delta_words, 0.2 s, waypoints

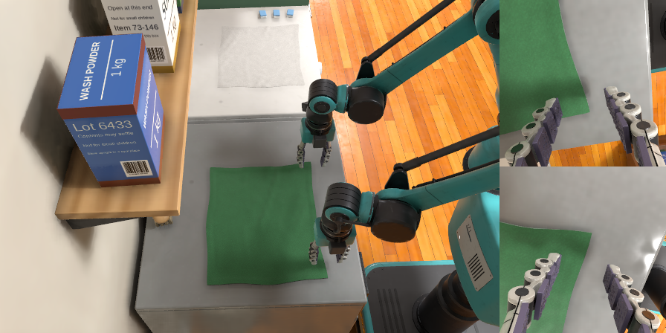R 153 991 737, 0 100 0, 100 0 5, 50. L 163 990 442, 0 100 0, 100 0 5, 50. Camera 1048, -2 81 59, 100 3 0

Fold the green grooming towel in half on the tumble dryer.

R left 1 down 27 away 1 tipaway 0 L left 1 down 28 away 1
